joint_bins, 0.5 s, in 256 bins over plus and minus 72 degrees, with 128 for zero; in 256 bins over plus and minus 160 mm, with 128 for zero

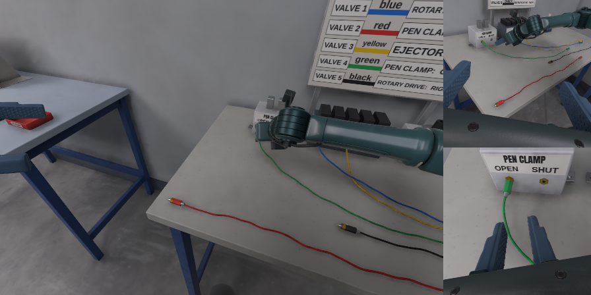R joints 84 37 -92 100 -144 69 74, 621 -147 930, 76 -3 -64, -1 -100 3, 27. L joints 18 39 38 131 -67 92 -19, 336 255 1131, 44 -87 -23, -90 -44 -6, 110. Torso joints 339. Base. Head 0 38. Camera 116 0 1280, 79 0 -62, 0 -100 0

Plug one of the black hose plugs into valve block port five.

134 159 125 149 161 109 85 63 128 128 128 128 128 128 128 255 129 128 128 128 128 128
